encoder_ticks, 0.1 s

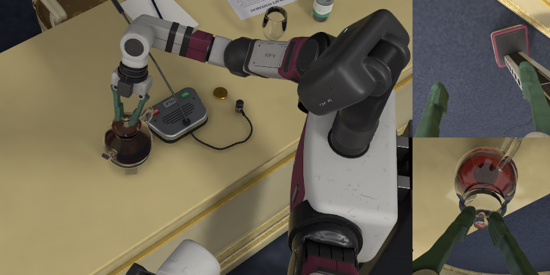R joints 29 34 65 -128 93 -78, 494 -272 198, 9 33 -94, -97 26 0, 18. L joints 4 130 126 -54 71 -150, 271 287 474, 0 0 -100, 0 -100 0, 100. Torso joints 880. Camera 242 641 1553, 3 -55 -84, -99 -14 5
2382,2437,2789,591,3110,1156,18,2096,3531,3487,1439,2854,340,100,880

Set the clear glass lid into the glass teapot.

2377,2431,2780,585,3098,1148,0,2096,3530,3487,1438,2855,341,100,880
